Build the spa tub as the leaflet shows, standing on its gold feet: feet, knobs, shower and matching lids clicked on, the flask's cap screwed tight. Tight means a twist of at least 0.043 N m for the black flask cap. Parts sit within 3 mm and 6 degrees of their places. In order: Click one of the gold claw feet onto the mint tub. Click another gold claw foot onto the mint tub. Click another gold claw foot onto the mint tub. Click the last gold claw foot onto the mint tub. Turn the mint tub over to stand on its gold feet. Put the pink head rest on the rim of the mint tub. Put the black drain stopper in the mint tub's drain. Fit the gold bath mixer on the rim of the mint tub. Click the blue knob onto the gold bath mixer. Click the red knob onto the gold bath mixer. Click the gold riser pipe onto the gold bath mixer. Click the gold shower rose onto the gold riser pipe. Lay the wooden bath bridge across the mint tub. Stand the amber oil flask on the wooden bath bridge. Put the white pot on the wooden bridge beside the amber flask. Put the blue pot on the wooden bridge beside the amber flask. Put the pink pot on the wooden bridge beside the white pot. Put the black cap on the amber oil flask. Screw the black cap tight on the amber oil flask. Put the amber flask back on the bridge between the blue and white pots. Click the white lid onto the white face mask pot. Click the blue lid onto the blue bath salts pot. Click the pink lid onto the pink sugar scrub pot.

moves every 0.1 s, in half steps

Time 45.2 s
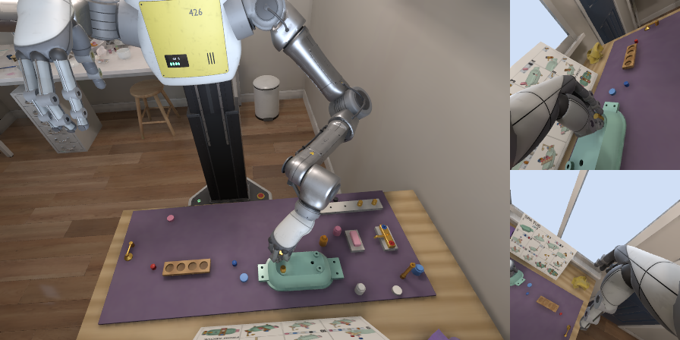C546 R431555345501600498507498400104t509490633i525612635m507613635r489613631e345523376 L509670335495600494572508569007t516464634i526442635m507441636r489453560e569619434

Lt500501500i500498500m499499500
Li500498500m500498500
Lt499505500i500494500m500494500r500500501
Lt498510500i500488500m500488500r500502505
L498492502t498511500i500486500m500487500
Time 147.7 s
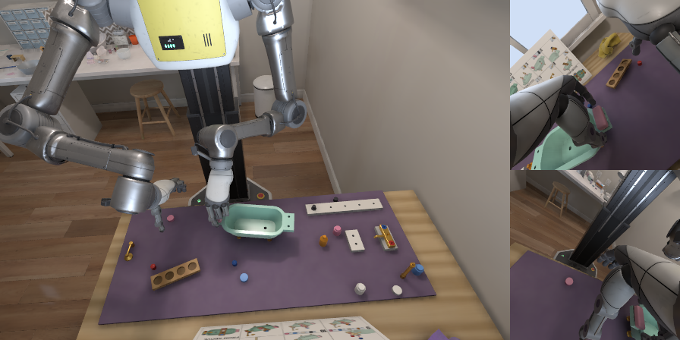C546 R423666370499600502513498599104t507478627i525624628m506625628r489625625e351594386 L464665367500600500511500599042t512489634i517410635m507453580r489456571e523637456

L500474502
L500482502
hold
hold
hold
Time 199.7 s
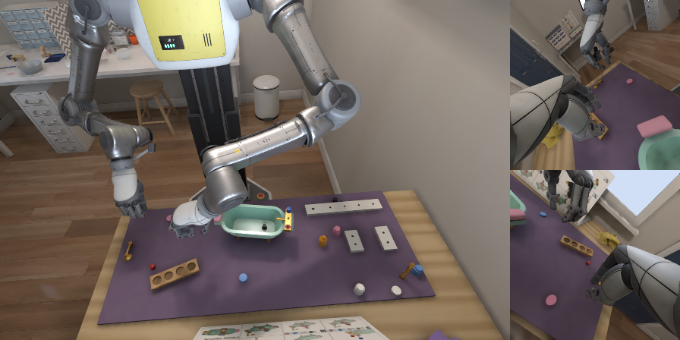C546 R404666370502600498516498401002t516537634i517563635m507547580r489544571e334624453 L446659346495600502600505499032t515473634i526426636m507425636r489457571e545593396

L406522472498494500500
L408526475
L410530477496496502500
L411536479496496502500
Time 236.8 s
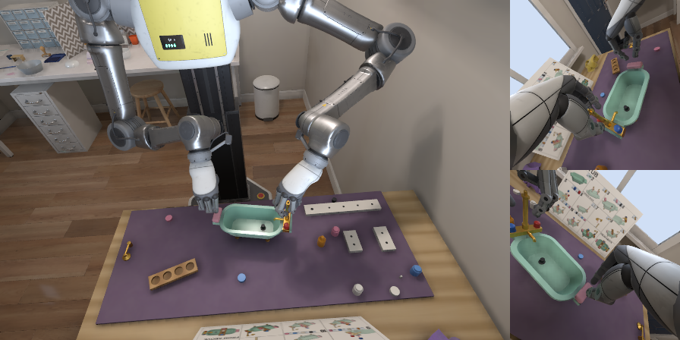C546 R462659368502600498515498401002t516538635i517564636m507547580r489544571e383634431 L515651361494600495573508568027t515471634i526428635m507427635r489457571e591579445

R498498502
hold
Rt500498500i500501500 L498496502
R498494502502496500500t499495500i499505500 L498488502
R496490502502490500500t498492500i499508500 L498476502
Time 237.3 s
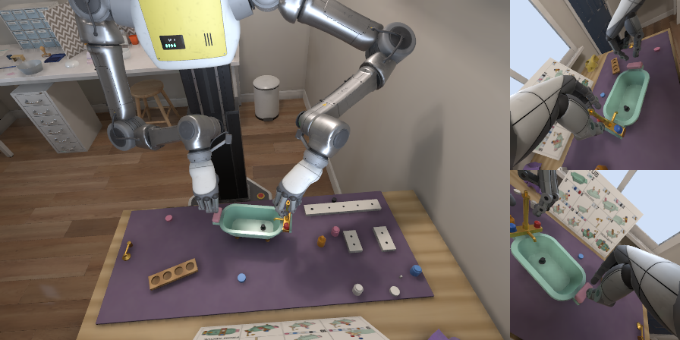C546 R462659368502600498517498401004t516536634i517565636m507547580r489544571e383634431 L515650361494600495573508568027t515471634i526428635m507427635r489457571e591578445

R490486501500484500500t499492500i500509500 L498460502
R484484501498480500500i500506500e466492479 L500446502500498500500
R474484498500474500500 L512440499500494498500
R462486497500468500500 L530446496502490496500
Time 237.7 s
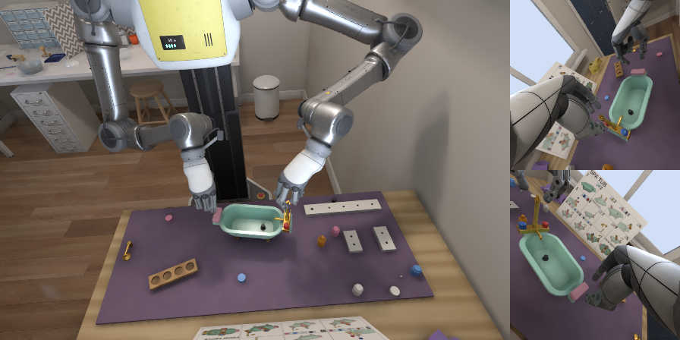C546 R459656368501600498531498405016t515528634i517573636m507547580r489544571e376633427 L517640361494600495571508570027t515471634i526428635m507427635r489457571e594572445

R450488494500466498500 L553482494504488498500
R443490491502464498500 L571522492504486498500
R439494491502464500500 L575548492504486496500
R434496493500462500500 L573558492504486496500
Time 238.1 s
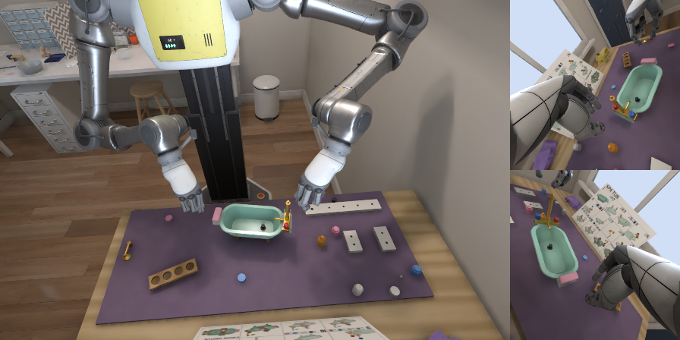C546 R448655366501600499555499417016t515528634i517574636m507547580r489544571e358627424 L531643359496600497564504576027t515471634i526428635m507427635r489457571e596567449

R433500491500462498500 L569562489502486496500
R431504488500464498500e403442482 L561564491502488496500
R429506488500464498500e407436483 L551560494502488496500
R427508490502462498500 L541552495502488496500
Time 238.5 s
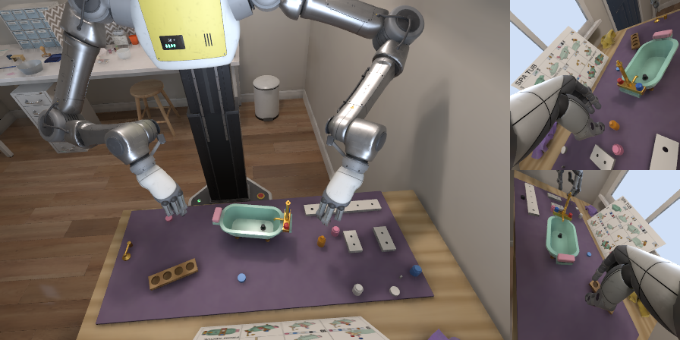C546 R433655363502600499576498435017t515528634i517574636m507547580r489544571e338616421 L545657357498600500557501582027t515471634i526428635m507427635r489457571e595571450

R429510490502462500500 L526540498500490498500
R429510490502464500500 L514528499500494498500
R429514490502464498500 L506514500
R429516490500462498500
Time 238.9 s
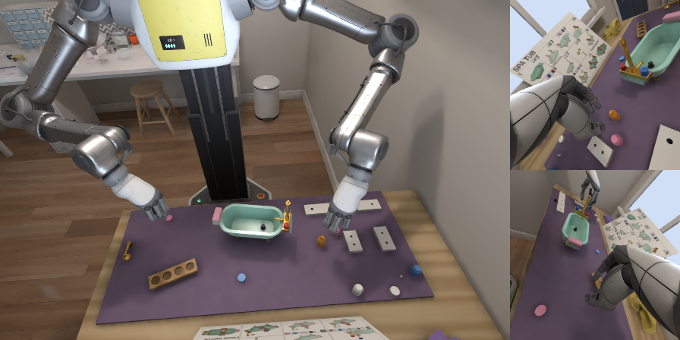C546 R418658361502600501591499459017t515528634i517574636m507547580r489544571e322600418 L549664356499600501553500585027t515471634i526428635m507427635r489457571e594575450

R431520490500462498500
R433522491502464500500
R433524489502464500500
R437526489502464500500
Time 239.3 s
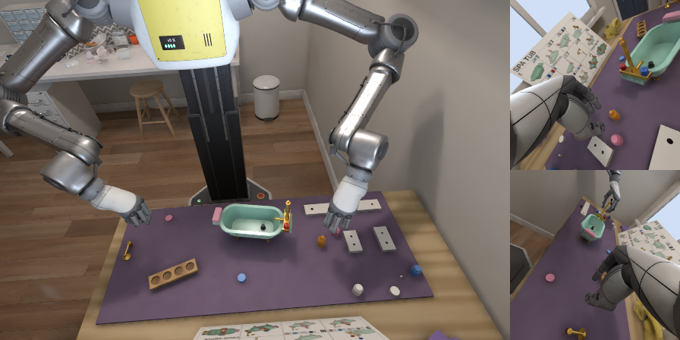C546 R404663359502600501599498486017t515528634i517574636m507547580r489544571e314586413 L549663356499600501553500585027t515471634i526428635m507427635r489457571e594575450

R441530491500464500500
R446534492500462500500
R452540494502462500500
R458542495502462500500
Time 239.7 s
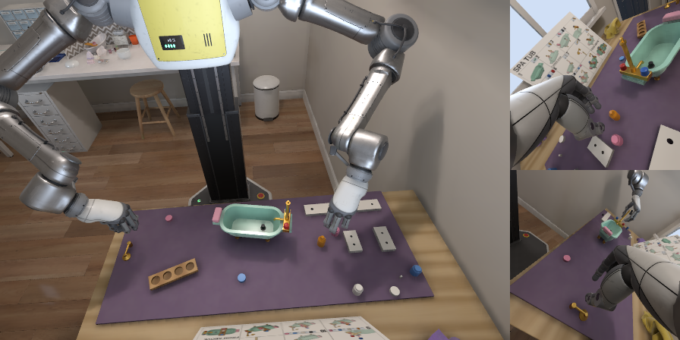C546 R392671357502600501599498514017t515528634i517574636m507547580r489544571e315582409 L549663356499600501553500585027t515471634i526428635m507427635r489457571e594575450

R466542495502466500500
R478538498500470502500
R488532501500476502500
R494524502500482502500
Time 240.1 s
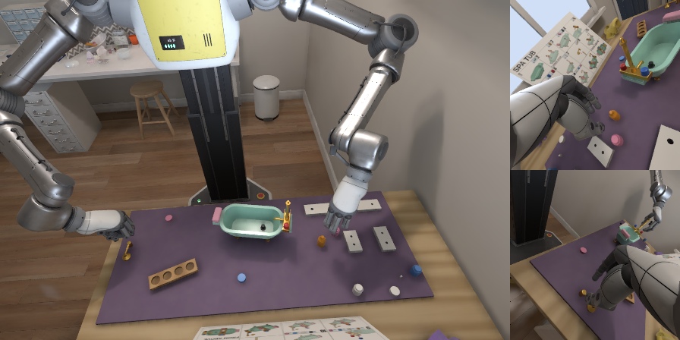C546 R387679356502600502593498536017t515528634i517574636m507547580r489544571e320586405 L549663356499600501553500585027t515471634i526428635m507427635r489457571e594575450

R498518502500490502500
R498514502
R498510502
R500506502500500500500
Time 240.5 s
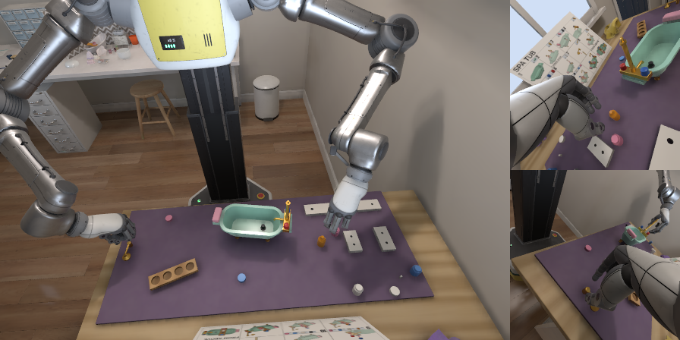C546 R386683355501600502592498540017t515528634i517574636m507547580r489544571e322588404 L549663356499600501553500585027t515471634i526428635m507427635r489457571e594575450

hold
hold
hold
hold
R502512500
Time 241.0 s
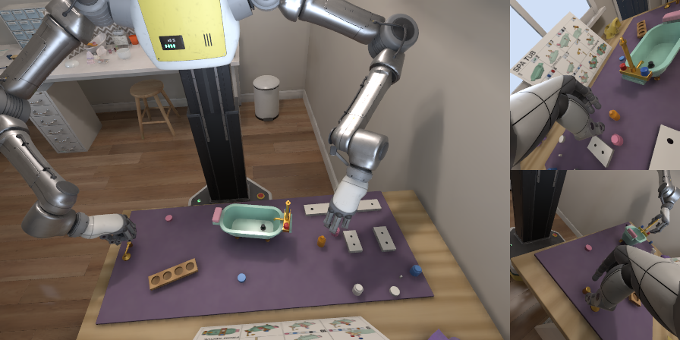C546 R386683355501600502592498540017t515528634i517574636m507547580r489544571e322588404 L549663356499600501553500585027t515471634i526428635m507427635r489457571e594575450

R506526498500498500500
R504528500
R502522500
R500516502498500500500
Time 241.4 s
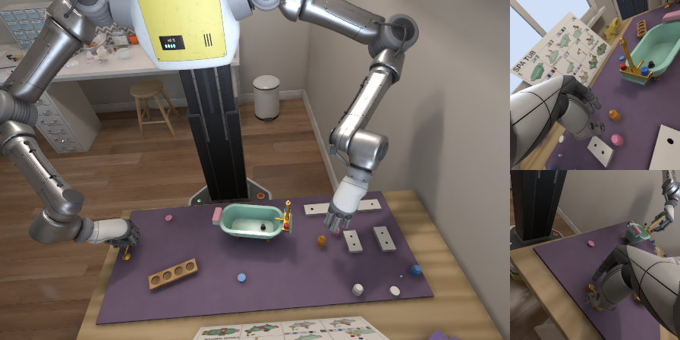C546 R388689355501600503591498541017t515528634i517574636m507547580r489544571e325592404 L549663356499600501553500585027t515471634i526428635m507427635r489457571e594575450

R500512502
R498506502
R498502500
hold
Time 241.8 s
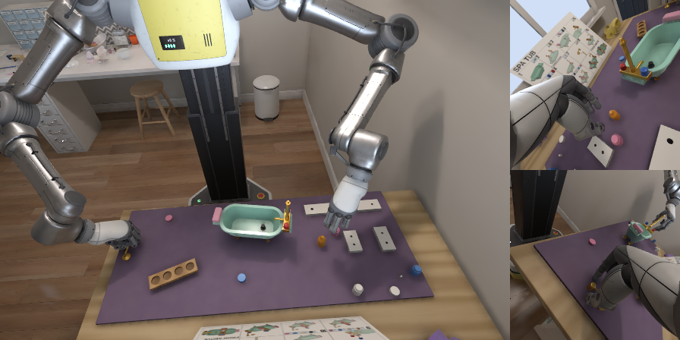C546 R387691355501600502591498541016t515528634i517574636m507547580r489544571e326593404 L549663356499600501553500585027t515471634i526428635m507427635r489457571e594575450

hold
R500498502
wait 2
Rt500502500i499498500
Rt501505500i500495500
Ri500494500
Rt501504500i501494500
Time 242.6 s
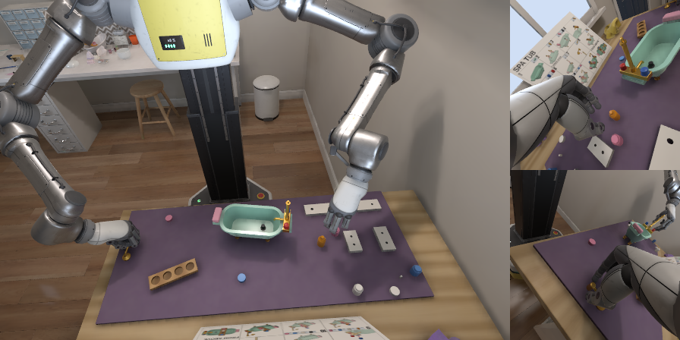C546 R387691355501600502591498541011t515532634i516570636m507547580r489544571e326593404 L549663356499600501553500585027t515471634i526428635m507427635r489457571e594575450

Rt500503500i500494500
Rt500503500i500494500
Rt501503501i501494500
Rt501504500i501494499
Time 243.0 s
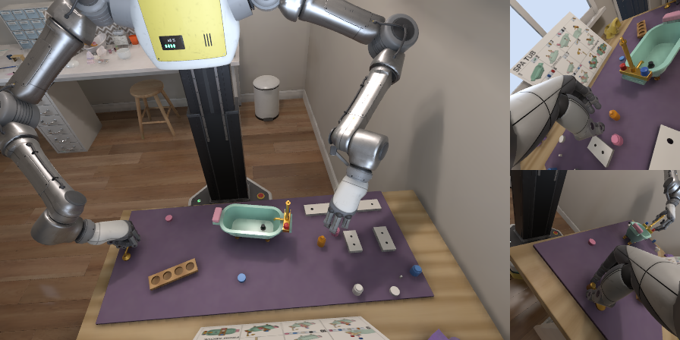C546 R387690355501600502591498541004t516535634i517563636m507547580r489544571e326593404 L549663356499600501553500585027t515471634i526428635m507427635r489457571e594575450

Rt501504500i501493500
Rt500503499i500496499
Rt501507498i501493497m500500499r500500499
Rt501512496i502489495m500500496r500500497
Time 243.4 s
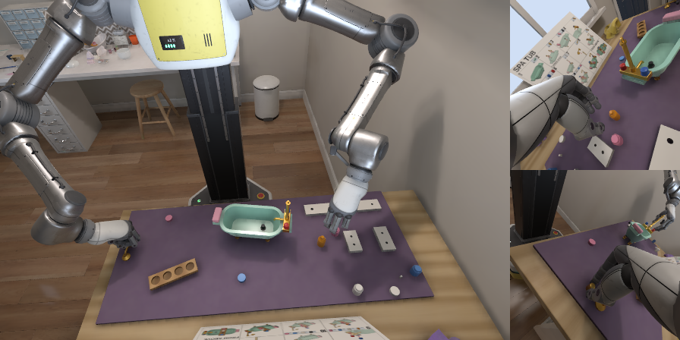C546 R387690355501600502591498541002t516535635i517560637m507547580r489544571e326593404 L549663356499600501553500585027t515471634i526428635m507427635r489457571e594575450

Rt501514496i502489495
Rt501514496i502488495m500500497r500500497
Rt501513497m500500497r500500497
Rt501513497m500500497r500500497
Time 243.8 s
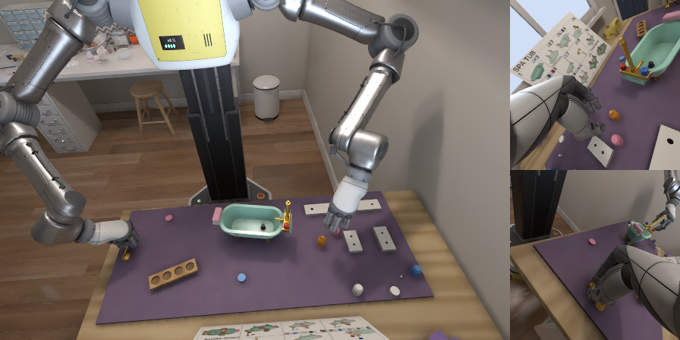C546 R387691355501600502591498541000t516537634i517560636m507547576r489544567e326593404 L549663356499600501553500585027t515471634i526428635m507427635r489457571e594575450

Rt501512497m500500497r500500497
Rt501513496m500500497r500501497
R498494502t501513496m500500497r500501497
R500486502t501513496m500500497r500501497
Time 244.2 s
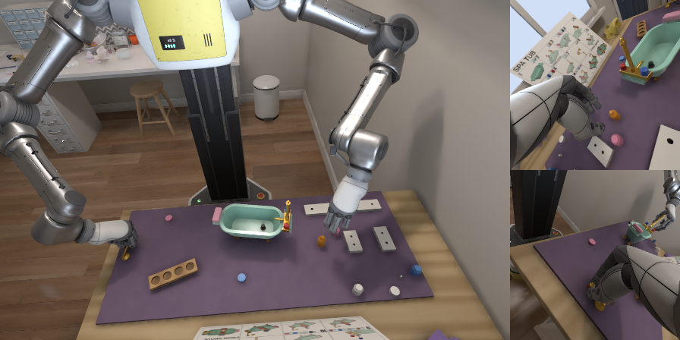C546 R387690355501600502591498541000t516537635i517560636m507548571r489545563e326592404 L549663356499600501553500585027t515471634i526428635m507427635r489457571e594575450

R500476502500504500500t501512496m500500497
R500466502500506500500t501512496m500501497r500501498
R506454502500512500500t501512496r499502499
R514440503500520500500t501512496i502487496
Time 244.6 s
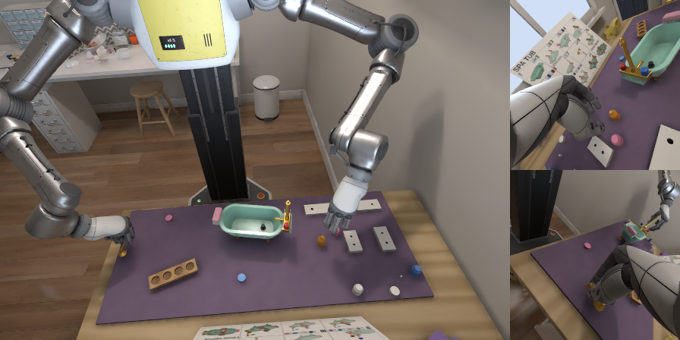C546 R388685355501600502593499538001t516537634i517560636m507548568r489545560e322589405 L549663356499600501553500585027t515471634i526428635m507427635r489457571e594575450

R530428504500528498500t501512496
R548420504500532498500t501512496e476466504
R566420505500534500500t501512496
R578422504500536500500t501512496
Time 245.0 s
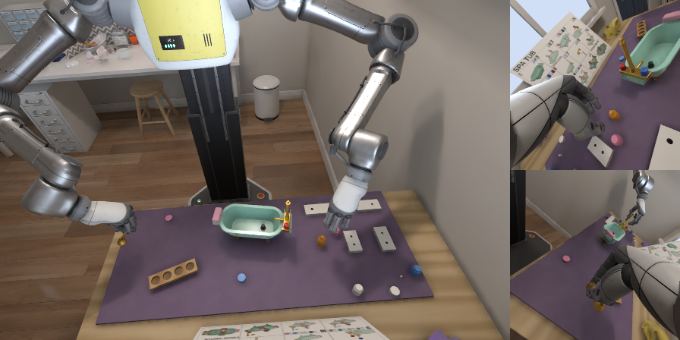C546 R398667356501600502599499514001t516538634i517560636m507549568r488547560e317582406 L549663356499600501553500585027t515471634i526428635m507427635r489457571e594575450

R586430505498536498500t501512496
R592438505498534498500t501512497
R596446508500532498500t500512497
R598452508500532498500t500512497
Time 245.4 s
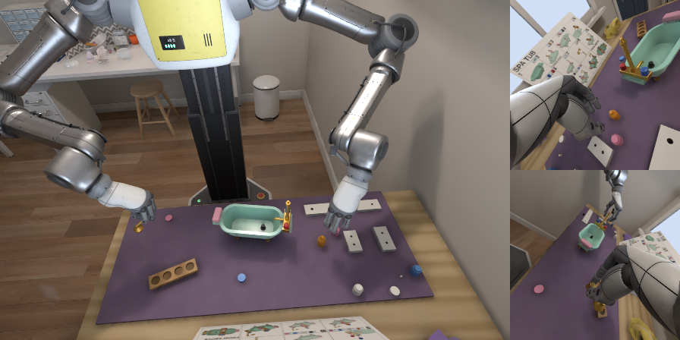C546 R418653356501600501599499489001t516538634i517560636m507549568r488547560e321585403 L549663356499600501553500585027t515471634i526428635m507427635r489457571e594575450

R602458508498534498500t500512496
R604462508498534500500t500512496
R604464508498532500500t500512496
R604466508498532500500t500512496
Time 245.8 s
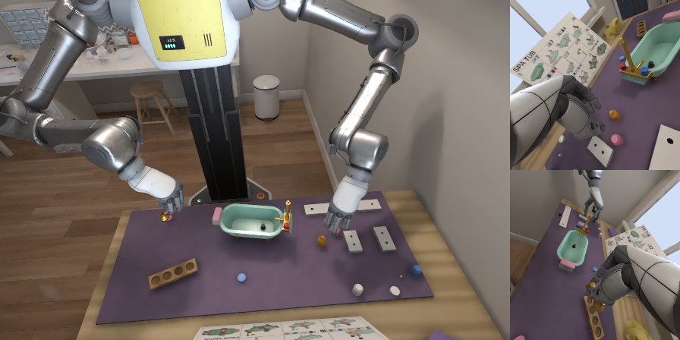C546 R440645358502600500594499465000t516538634i517560636m507549568r488547560e336598399 L549663356499600501553500585027t515471634i526428635m507427635r489457571e594575450

R606470510498532500500t500512496
R606474508498532500500t500512496
R606476508498532500500t500512496
R608478509498532500500t500512497
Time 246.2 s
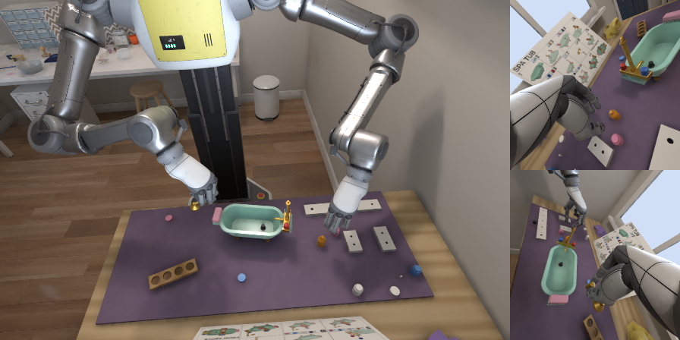C546 R463639359502600499582498443000t516538634i517560636m507549568r488547560e360608394 L549664356499600501553500585027t515471634i526428635m507427635r489457571e594575450

R610482507498532500500t500511497
R610486507498532500500t500511497
R608488507498534502500t500512496
R608492509500536502500t500512496
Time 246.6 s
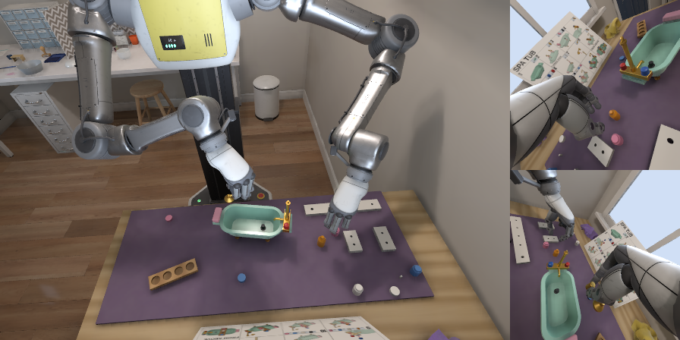C546 R487635360502600499566498425000t516538634i517560636m507549568r488547560e388612393 L549664356499600501553500585027t515471634i526428635m507427635r489457571e594575450

R606496508498536500500t500512496
R602502510498536500500t500512496e620476506
R582508509498534502500t500512496e593458487
R560514507498532500500t500512496e570454483
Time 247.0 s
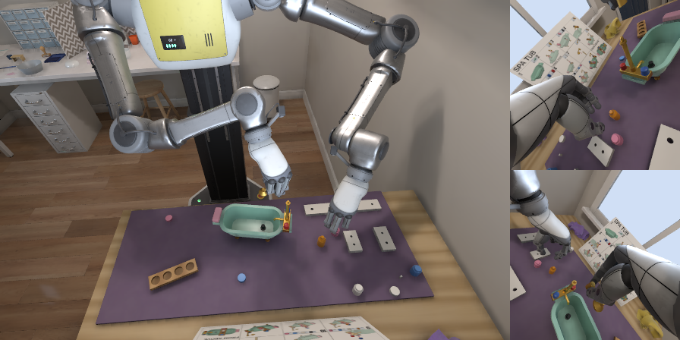C546 R509635361501600498543498410000t516538634i517560636m507549568r488547560e413607394 L549664356499600501553500585027t515471634i526428635m507427635r489457571e594575450

R532518505498524500500t500511497e543468489
R514518503498516500500t500511497e525482494
R502518502t500511497e508490495
R498516502500502500500t500512496e501490492
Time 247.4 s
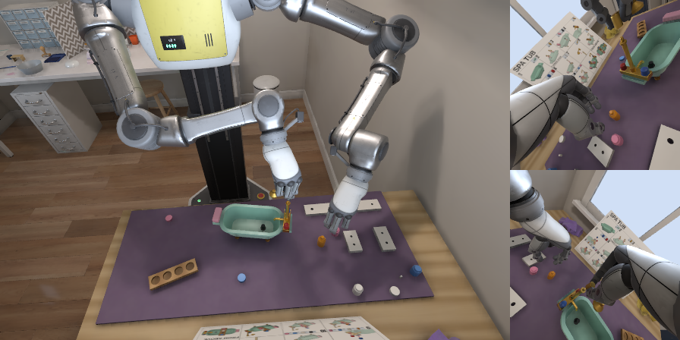C546 R514640361501600497531497405001t516537634i517560636m507549568r488547560e419603392 L549663356499600501553500585027t515471634i526428635m507427635r489457571e594575450

R496510502t500512496e499488490
R498504502t500512496e499488488
R498500502t500512496e501492492
Rt500512497e502496496
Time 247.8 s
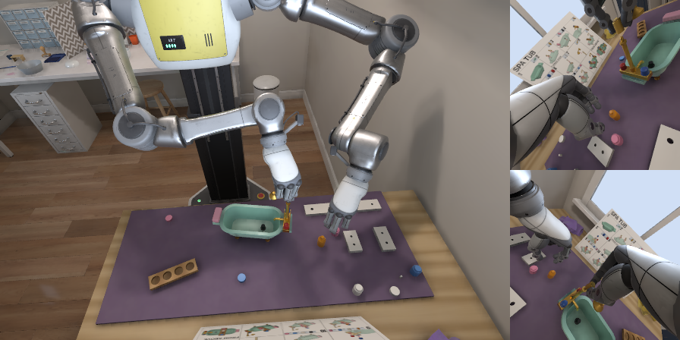C546 R514642361501600497531497405000t516538634i517560636m507549568r488547560e418601390 L549664356499600501553500585027t515471634i526428635m507427635r489457571e594575450

Rt500512497
Rt500512497
Rt500512496
Rt500512496
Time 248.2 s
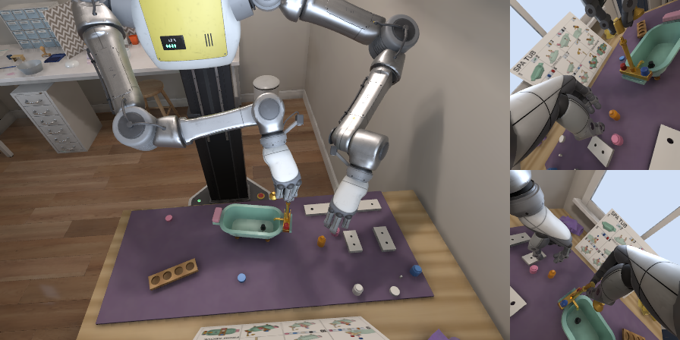C546 R514642361501600497531497405000t516538635i517560636m507549568r488547560e418601390 L549663356499600501553500585027t515471634i526428635m507427635r489457571e594575450

Rt500512496
Rt500512496
R498498502t500512496
R500502500494492504500t500512496e499480484
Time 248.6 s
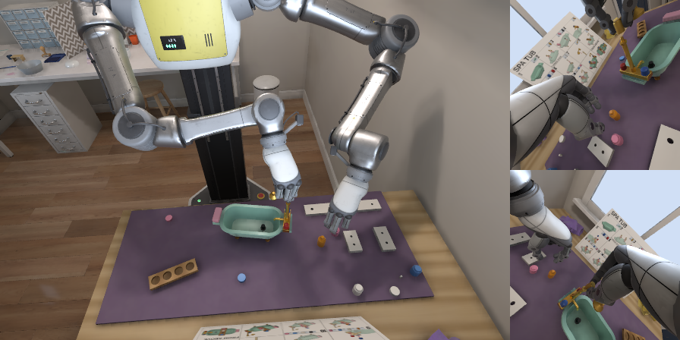C546 R514642361500600497531497405000t516538634i517560636m507549568r488547560e418601390 L549663356499600501553500585027t515471634i526428635m507427635r489457571e594575450

R500506500489484507500t500511497e496464472
R498502498494486506500t500511497e498466474
R498500500498492502500t500511497e501476482
Rt500512496
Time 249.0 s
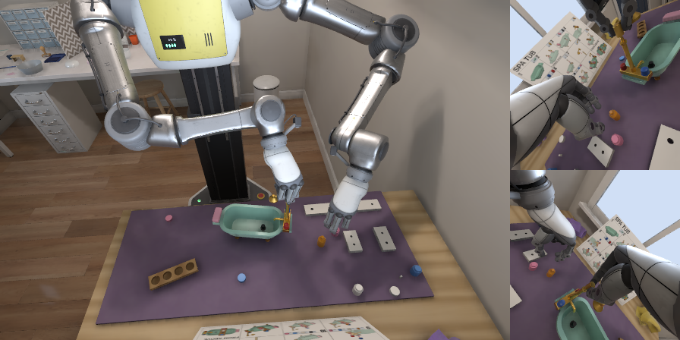C546 R514643360497600492540494408001t516537634i517560636m507549568r488547560e417595385 L549664356499600501553500585027t515471634i526428635m507427635r489457571e594575450

R498496502500500500500t500512496
Rt500512496
R498498504t500512497
Rt500511497
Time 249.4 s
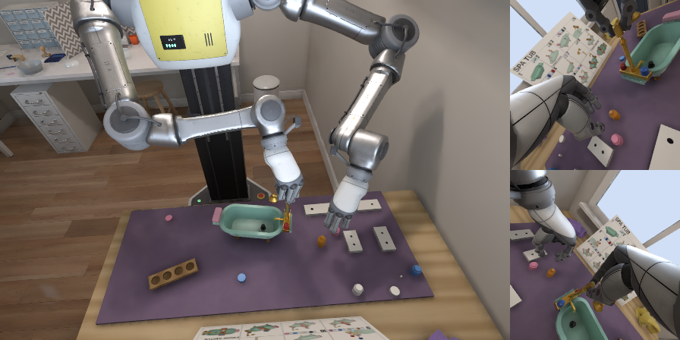C546 R514643360497600492540494408000t516538634i517560636m507549568r488547560e417594384 L549663356499600501553500585027t515471634i526428635m507427635r489457571e594575450

Rt500512497
Rt500512496
Rt500512496
Rt500512496
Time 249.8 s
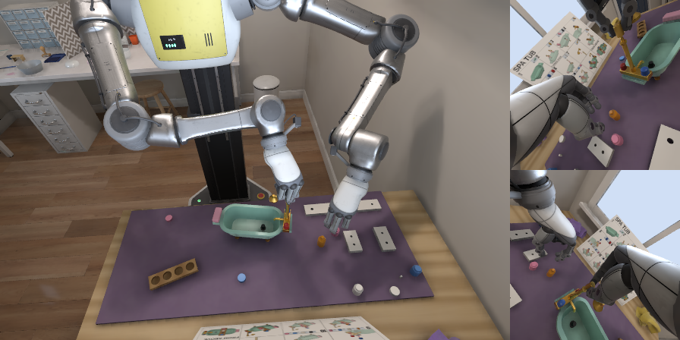C546 R514643360497600492540494408000t516538634i517560636m507549568r488547560e417594384 L549663356499600501553500585027t515471634i526428635m507427635r489457571e594575450

R498500502498500502500t499511496i502487495e506490494
R498502502t499511497e509484491
R498502502t499512497e507482491
R498500500t499512496e505480488
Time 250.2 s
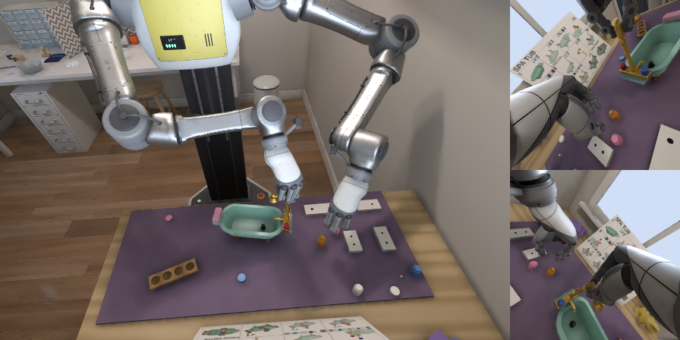C546 R514643360496600491540494408001t516537635i517559636m507549568r488547560e417592383 L549663356499600501553500585027t515471634i526428635m507427635r489457571e594575450

Rt500512496e505482490
R498498502t500512496e507482491
R498498504t500512497e507482491
Rt500512497e505486492
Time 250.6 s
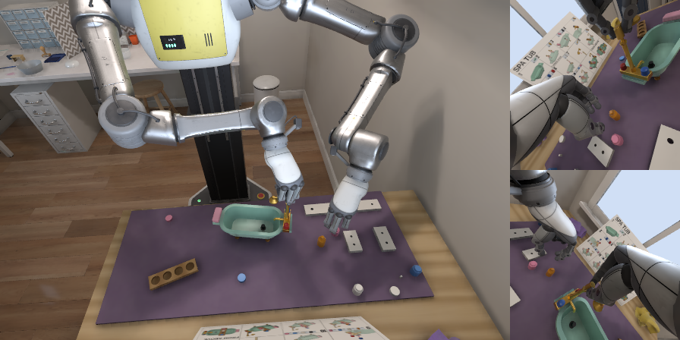C546 R514644360496600491540494408001t516537634i517559636m507549568r488547560e418588380 L549664356499600501553500585027t515471634i526428635m507427635r489457571e594575450

R496498502t500512497
R496498502t500512496
R498500502t500512496e506488494
Rt500512496e509482493
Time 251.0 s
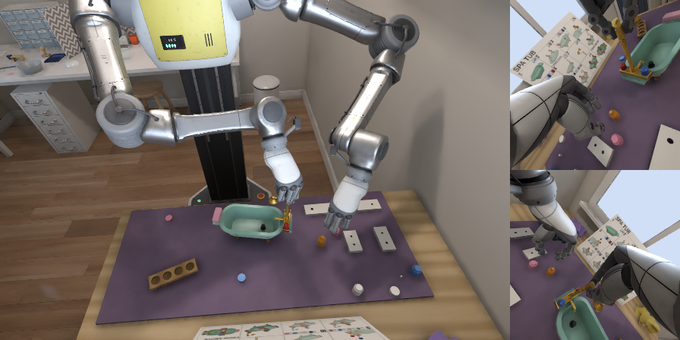C546 R514644360496600491540494408001t516537634i517559636m507549568r488547560e418586379 L549663356499600501553500585027t515471634i526428635m507427635r489457571e594575450

R498498502500500502500t500512496
Rt499509498i501492497
Rt499505498i501494498m500500501r500499501
Rt499506498m500499503r501499502
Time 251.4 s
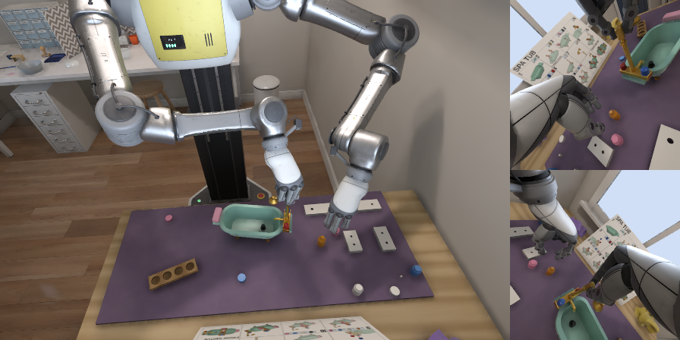C546 R514644360495599491540494408001t516537634i517560636m507549568r488547560e418585379 L549664356499600501553500585027t515471634i526428635m507427635r489457571e594575450

Rt499506498i501494498r501499503
Rt499507498m500499503
R498502502t499507498
R498506502t499507498i501493498
